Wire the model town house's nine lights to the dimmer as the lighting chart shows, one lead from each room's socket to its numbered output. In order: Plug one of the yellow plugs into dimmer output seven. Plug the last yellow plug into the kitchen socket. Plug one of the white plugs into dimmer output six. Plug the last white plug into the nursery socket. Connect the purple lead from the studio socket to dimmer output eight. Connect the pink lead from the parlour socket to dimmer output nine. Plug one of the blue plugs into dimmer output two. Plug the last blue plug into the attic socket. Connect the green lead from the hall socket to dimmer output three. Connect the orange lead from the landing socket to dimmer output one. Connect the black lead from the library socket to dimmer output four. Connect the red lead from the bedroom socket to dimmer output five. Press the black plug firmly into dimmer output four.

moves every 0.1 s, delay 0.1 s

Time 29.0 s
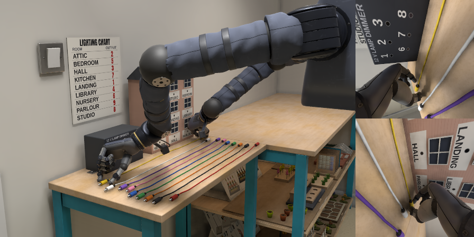C512 R524602632537570561414501551002t516535623i516559624m506544569r490540561l479540555e591521611 L446602512461570440584500446017t515476624i515431625m506456574r490460566l479461560e489516465

R499500499500501500500t500499500i500501500m500500499l500501499 Lt502499499
Rt500495501i499505501m500500503r500500504l500499503
R500500500i499505501r500499504l500499503 L500500500
Lt502499500
Rm500500502r500500502l500500502
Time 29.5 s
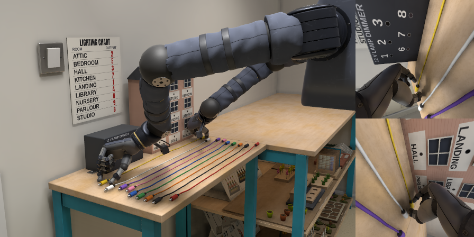C512 R524601632539570560416501554009t515530624i516565625m506544569r490540562l479539556e590522611 L446602512461570440584500446016t515475624i515431625m506456574r490460566l479461560e489516465

Rm500500502r500500502
Rm500500502r500500502l500500502 Lt502500501
Rt500502500i500498500m500500504r500500502l501500502 Lt501500501i500501500
Rt500505500i500494500 Lt500496500i500504500
Lt500495500
Rt500504500i501494500 L499501500t500495500i500505500
R499499501t500504500i501494500 L499501501t500496500i500505500
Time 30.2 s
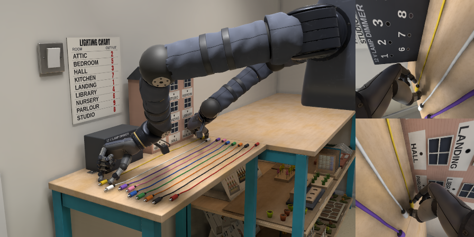C512 R524601632539570560416501554005t515533624i515561626m506543574r490540566l479539559e590522611 L446602512461570440584500446011t515471624i515434625m506457574r490460566l479461560e489516465

R499500501501500500500t500504500i501494500 Lt500496500i500505500
Rt499502500 Lt500495500i500506500
Rt500509497i501490496m500500499r500500499l500500499 Li501506500
Rt503521492i504479490m500500497r500500497l500500498 L500501499499500500500t500495500i501507500
Rt504532485i506470483l500500497 Lt500495500i501508499
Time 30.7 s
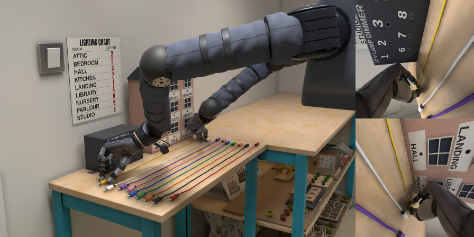C512 R524601632539569561416500554000t515535624i516556626m506544574r490540565l479539559e590522610 L446602513461570440584500446003t515466625i515440626m506457574r490460566l479461560e489516465

Rt505533483i507469482m500500497r500500497 Lt501498499
Rt506535481i507467480m500500497r500500497l501500498 Lt502484494i503519493m500500498r500500498l500500499
Rt507528485i506471482m500500497r500500497l501501498 Lt504471486i506531484m500500497r500500497l501500497
Rt508520491i504478488m500500497r500500497l501501498 Lt505464481i508537478m500500497
Ri502490494m500500497r500500497l500500498 Lm500500497r500500497l501499497
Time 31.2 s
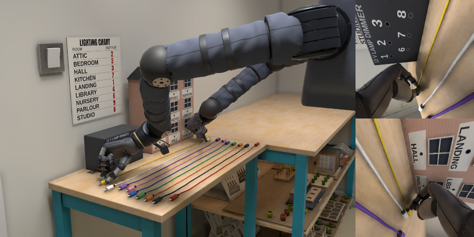C512 R524601632539569561416500554000t510552617i520537617m506544569r491540561l479540555e590522610 L445602512461569439584500446000t514463624i516444626m506456572r490460564l479461558e489517466

Rt505489507i497515509m500500506r500500506l500499505 Lt506465481m500500497r500500497l501500497
Rt505490507i497513508 Lm500500497r500500497l500500498
Rt506492505 Lt506465482m500500497r500500497l500500498
Rt508499501i500501500m500500501l500500501
Rt509513495i503486493m500500497r499501498l500500498 Lm500500497r500499497l500499498
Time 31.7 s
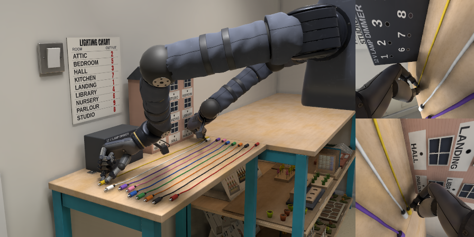C512 R524601632539569561416500554000t508548621i518545623m506544574r491540566l479539560e590522610 L445602512461569439584500446000t514462624i516444626m506456567r491460560l479461554e489516466

Rt511525487i505475484r500500497
Rt511527484i506473482m500500497r500500497l501500497 Lt507465482m500500497l500499498
R500499500t510519490i504483489m500500497r500500497 L501500500t506471486i506531483r499499499
R500500500t508512495i501492496m500500497r500500497l501501497 L500500500t505475489i505527487m500499498r499499499l500499499
Rt507502501i499503502m500500497r500500497 Lt505475489
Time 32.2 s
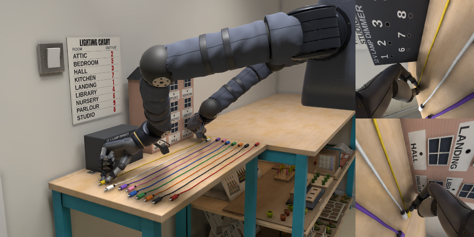C512 R524601632539569561416500554000t509555618i520534618m506545571r490540562l479539556e590522610 L446602513461569439584500446000t514462624i516444626m506456564r490459557l478459551e489516466

Rt507499502i499504502m500500497l500500498 Lr500499499
Rt507496503i499507503r499501499l499501499
Rt507492504i498512504m500499500r499501501l500500501
Rm500498503r500501504l500500503 Lt505476490i504525488r500499499
Rt509514495i502490495r500500504l500499504 Lt505479492i504523490
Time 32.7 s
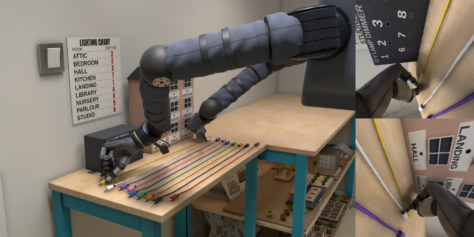C512 R524601632539569561416500554000t508550621i519539621m506545569r490541560l479540555e590522610 L446602513461569439584500446000t514463624i517444626m506455563r490458556l478459551e489516466

Rt508511496i501493497m500500499r500501499l500500499 Lt504482493i503520491
R501499500t508510496i501494497m500500497r500500497 Lt504483494i503518493
R502497500t507492504i498512505m500500498r500501498l501501498 Lt504484494i503517493
R502495501m500499502r500500502l501500502 L500501500501500500500
R503494501m500499503r500500503l500499503 L500500500t504486495i502515494
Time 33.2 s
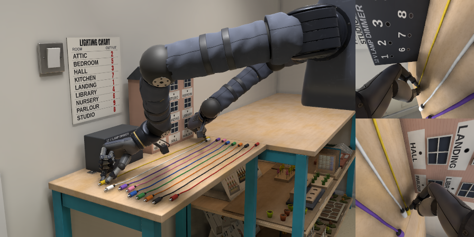C512 R525601632539569561416500554000t508550621i519541622m506545569r490541561l479540555e591522611 L445601512461569439584500446000t515464624i517444626m506455563r490457556l478459551e489516466

R504494500m500499504r500499504l500499503 L501498500t503485495i501516494
R504493500t507495502l500499502 L501496500
R504493499l500500502 L501494499t503488496i502513495
R504494499m500500502r500500501 L501494498t501492498i501508497
R503496500 L500495499t501493498i501507498m500500501r500500501
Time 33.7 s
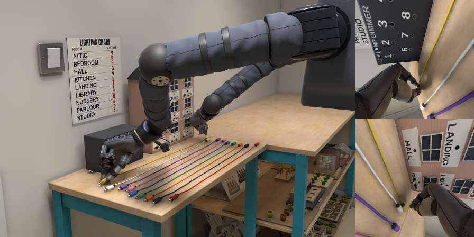C512 R527597632539570561416500554000t508548622i518543623m506543573r490540565l478539559e593519613 L446600512461570440584501446000t517464624i516444626m506455563r490457556l478459551e489515464

R501497500 L500497500l500500501
Lr500500502
Lm500500501
hold
R501500500
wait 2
R500500500
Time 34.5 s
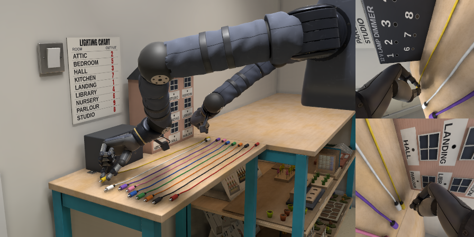C512 R527596632539569561416500554000t508548622i518543623m506544574r490540566l478539559e594519614 L446599512461570440584501446000t517464624i516443626m506455564r490457558l478459552e489515464

hold
hold
Lt499492498r500501500l501500501
hold
hold
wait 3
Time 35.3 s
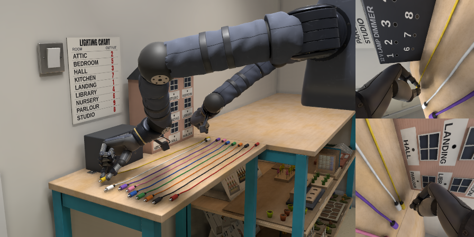C512 R527596632539569561416500554000t508548622i518543623m506544574r490540566l478539559e594519614 L446599512461570440584501446000t515464625i516443626m506455564r490458558l479459553e489515464

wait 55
Lt499493498i501509497m500501501
hold
hold
hold
hold
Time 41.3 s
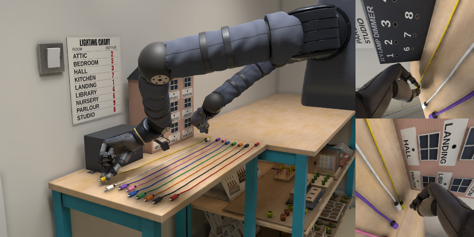C512 R527596632539569561416500554000t508548622i518543623m506544574r490540566l478539559e594519614 L446599512461570440584501446000t514464625i516443626m506456565r490458558l479459553e489515464

hold
hold
hold
hold
Lt501492498i501507498
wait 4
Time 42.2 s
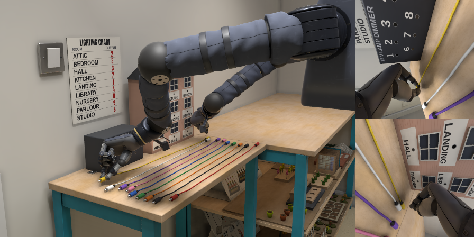C512 R527596632539569561416500554000t508548622i518543623m506544574r490540566l478539559e594519614 L446599512461570440584501446000t514464625i516443626m506456565r490458558l479459553e489515464

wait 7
Lt502493497i501508497
hold
hold
hold
hold
R501500499t507494503i498508503
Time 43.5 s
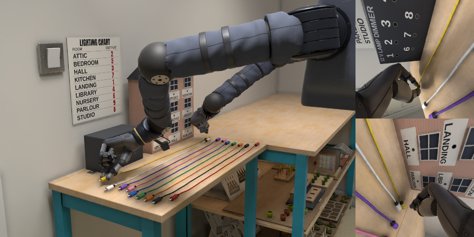C512 R527596632539569561416500554000t508548622i518543623m506544574r490540566l478539559e594519614 L446599512461570440584501446000t515464624i516443626m506456565r490458558l479459553e489515464

R501500499501501500500t507490503i498512504
R502501499502501499500t507485502i497517503
R503501498502501499500t507484502i497519503
R503501498503501499500i498517502
R502502498503502498500t504493501i499509501
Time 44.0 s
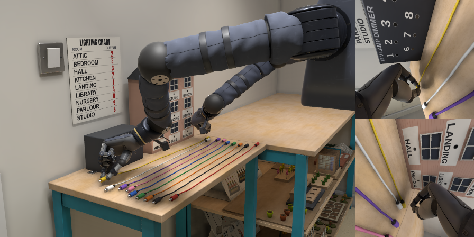C512 R528596632540568562416500555000t511538623i516554625m506543574r490540566l478539559e593519613 L446599512461570440584501446000t515464624i516443626m506456565r490458558l479459553e489515464

R502502498
R502502498501501499500
R502502499
R501502499501500499500
R500503500
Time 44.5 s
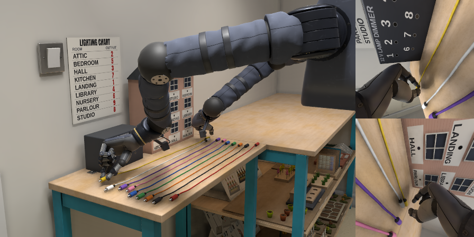C512 R529597631543565563418500557007t515531624i516562626m506544574r490540566l478539559e592521612 L446599512461570440584501446000t515464624i516443626m506456565r490458558l479459553e489515464

R500504500
R500505499
R500506499
R499505500
R499504500
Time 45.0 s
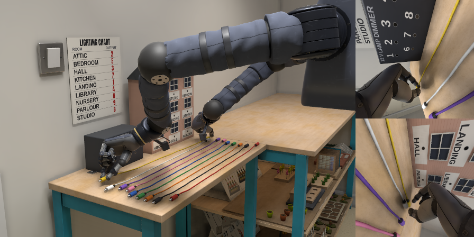C512 R529600631543564563418500557007t515531624i516562626m506544574r490540566l478539559e591522611 L446599512461570440584501446000t515464624i516443626m506456565r490458558l479459553e489515464

R499503498
R499502497
R498501498
R498500498
R499500498
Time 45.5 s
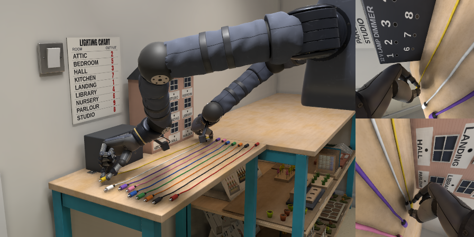C512 R529601630543564563418500557007t515531624i516562626m506544574r490540566l478539559e590524610 L446599512461570440584501446000t515464624i516443626m506456565r490458558l479459553e489515464

R499500498
hold
Rt501500500
hold
hold
R500500501
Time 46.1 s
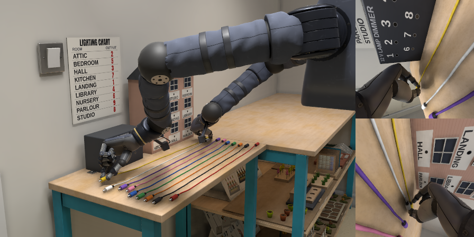C512 R528601629543564563418500557007t515531624i516562626m506544574r490540566l478539559e590524609 L446599512461570440584501446000t515464624i516443626m506456565r490458558l479459553e489515464

R501501502e498497500
hold
R500501500
R500502500
R501503500
